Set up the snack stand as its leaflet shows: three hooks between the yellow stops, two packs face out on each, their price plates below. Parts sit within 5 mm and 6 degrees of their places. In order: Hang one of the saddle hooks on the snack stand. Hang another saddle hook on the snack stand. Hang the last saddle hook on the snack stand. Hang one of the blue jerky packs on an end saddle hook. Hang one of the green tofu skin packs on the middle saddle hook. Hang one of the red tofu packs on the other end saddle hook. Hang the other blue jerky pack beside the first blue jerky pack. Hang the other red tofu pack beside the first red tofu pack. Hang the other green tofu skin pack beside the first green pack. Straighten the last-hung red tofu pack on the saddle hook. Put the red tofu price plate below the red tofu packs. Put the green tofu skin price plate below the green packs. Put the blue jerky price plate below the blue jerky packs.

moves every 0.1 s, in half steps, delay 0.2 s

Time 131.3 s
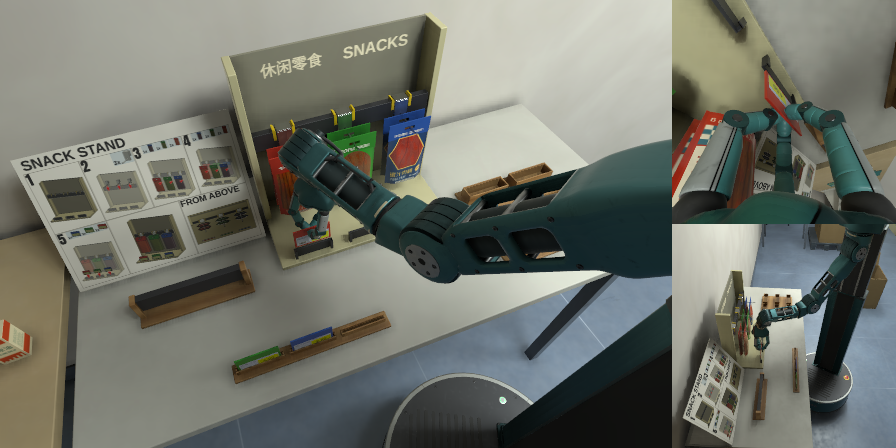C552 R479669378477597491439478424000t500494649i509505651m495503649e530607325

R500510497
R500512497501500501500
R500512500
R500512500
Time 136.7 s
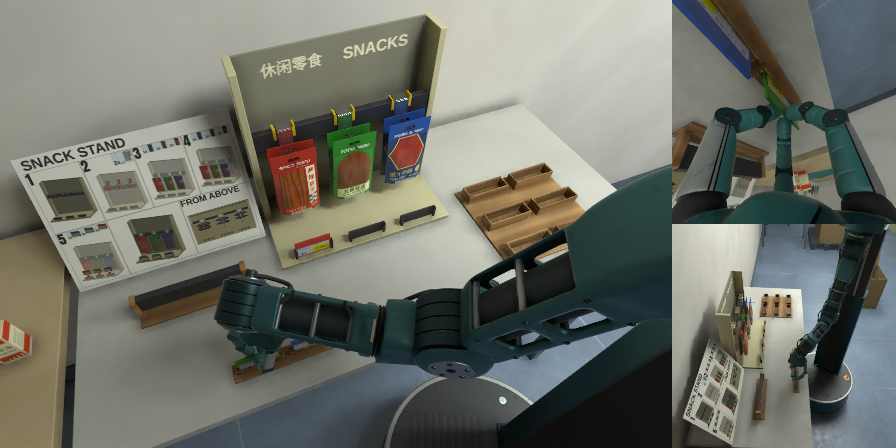C552 R457679314469594487443470424011t500485652i512507651m489506651e530616296

Rt500525485i469482476m531482476
Rt500500503i504502503m495503503
Rt500496505
Rt500498504i504502502
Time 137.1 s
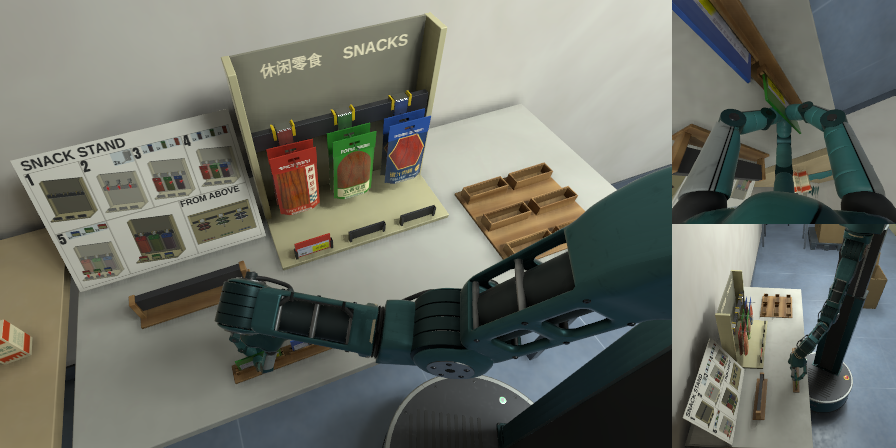C552 R457679314468594487443470424000t500493649i510506651m494504649e530615296

Rt500503501
Rt500505500
R501496501t500504499i496498499m503498499
R501492501t500513492i481489489m518490489
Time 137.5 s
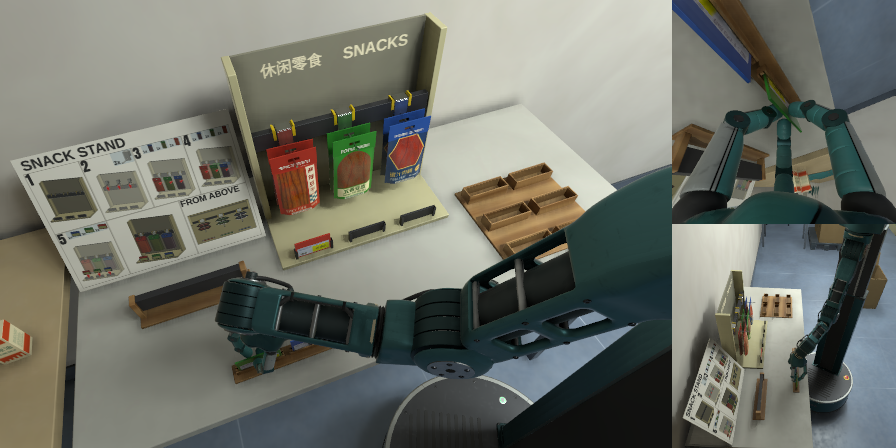C552 R457679314468594487443470424009t500492653i513508653m487508652e530615296

R500478500t500523484i469482476m530483477
R500462500t500527480i465480469m532482472
R499454501t500526481i467481471m529483475
R499456501
